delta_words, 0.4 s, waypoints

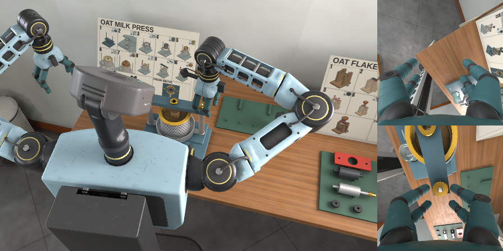R 43 836 708, -2 100 0, 44 1 90, 37, tips 19 -27 131, 19 26 131, -19 26 131, -19 -26 131. L -455 813 814, 0 100 0, 71 0 70, 84, tips 18 50 131, 19 -50 131, -19 -50 131, -19 50 131. Base. Camera 1083, -1 80 60, 100 2 0

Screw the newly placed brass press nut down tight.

R down 1 away 18 ccw 62 close 1t500500500i500500500m500500500r500500500 L right 0 close 1t500500500i500500501m500500500r500500500 B500500500
